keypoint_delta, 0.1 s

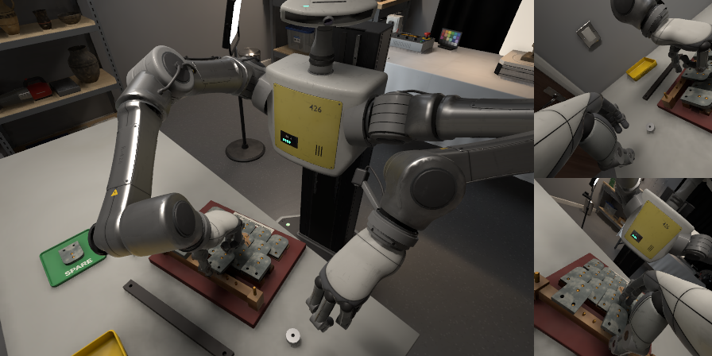R -115 514 377, -1 100 -1, 52 2 85, 64, tips 12 11 134, 25 91 136, 7 91 135, -11 43 72. L 92 462 240, 0 100 0, 79 0 61, 35, tips 14 -25 134, 25 -76 135, 7 -77 135, -11 -43 71. Base. Camera 589, -2 64 77, 100 4 0

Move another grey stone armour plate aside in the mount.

R500502500t500500500i500500500m500500500r500500500 L500500500504500503497500497t500500499i500500500m500500499r500500500 B500500500
